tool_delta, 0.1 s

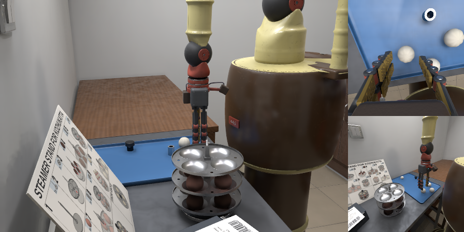R 69 415 1014, 0 100 0, -5 0 100, 54. Camera 490, -1 31 95, 100 2 0

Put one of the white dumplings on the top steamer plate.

R499500500500501500500
